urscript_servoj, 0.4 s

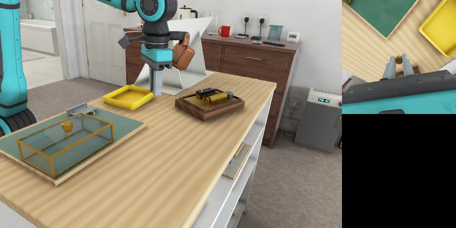R joints -3 6 97 0 77 -48, 719 39 96, 0 0 -100, -78 62 0, 18. Camera 1044 -549 334, -38 82 -42, 90 44 5
servoj([-0.0576, 0.1133, 1.6914, 0.0040, 1.3352, -0.8459])
rq_move(214)

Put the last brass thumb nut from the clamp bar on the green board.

servoj([0.0422, -0.0153, 1.8952, 0.0017, 1.2612, -0.0595])
rq_move(228)
